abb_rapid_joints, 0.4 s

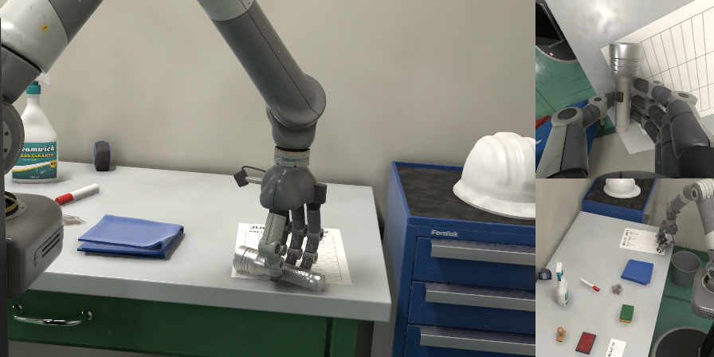R joints 43 34 -12 109 -1 45 -51, 368 -415 32, 0 0 -100, 92 -39 0, 28, tips 0 -29 176, 30 23 178, 0 22 178, -30 21 178. Torso joints 807. Camera -930 -460 534, 96 6 -26, 8 -99 6
MoveAbsJ [43.3,33.7,-12.3,109.1,-0.7,44.6,-50.8], vmax, fine, tool0;
g_MoveTo 28.1;
Set_thumb [0.0,-28.9,175.6];
Set_index [30.3,22.6,177.9];
Set_middle [0.0,22.5,177.9];
Set_ring [-30.3,21.1,178.0];
Set_torso [806.8];

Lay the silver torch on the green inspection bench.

MoveAbsJ [43.0,31.9,-12.7,109.1,-1.8,46.7,-51.0], vmax, fine, tool0;
g_MoveTo 9.2;
Set_thumb [0.0,-12.6,170.6];
Set_index [30.3,15.8,175.9];
Set_middle [0.0,15.8,175.9];
Set_ring [-30.3,14.9,176.0];
